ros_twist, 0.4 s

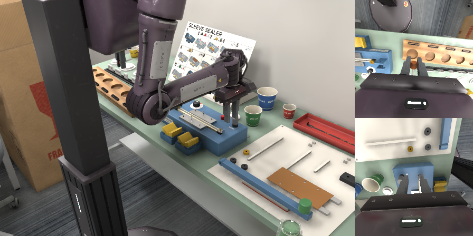R 347 -192 126, 0 0 -100, -100 6 0, 29. L 248 295 218, 0 0 -100, 5 100 0, 17. Base. Camera -479 -870 779, 56 65 -52, 73 -68 -6

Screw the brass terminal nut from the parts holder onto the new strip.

right_twist: {linear: {x: 0.013, y: -0.142, z: -0.061}, angular: {x: 0.00, y: 0.00, z: 0.00}}
right_gripper: {position: 0.029}
left_twist: {linear: {x: 0.000, y: 0.000, z: 0.000}, angular: {x: 0.00, y: 0.00, z: 0.00}}
left_gripper: {position: 0.000}
cmd_vel: {linear: {x: 0.000, y: 0.000}, angular: {z: 0.000}}
